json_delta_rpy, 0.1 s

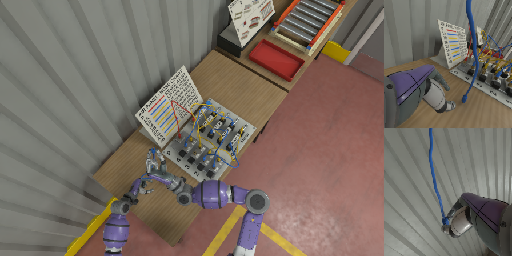R 630 -154 1332, 75 -31 59, 38 93 0, 3, tips 16 34 124, 16 59 126, 7 46 63, -10 43 56. L 638 -71 907, -20 -68 -71, -96 29 -1, 18, tips 15 -24 125, 15 -70 126, 7 -44 74, -10 -40 66. Base. Camera 207 -118 2370, 38 -20 -90, -50 -87 -2

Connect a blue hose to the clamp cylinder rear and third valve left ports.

{"right": {"grip": 0.00}, "left": {"position": {"x": 0.1, "y": -7.9, "z": -9.2}, "rotation": {"roll": -0.5, "pitch": 0.0, "yaw": 1.4}}}
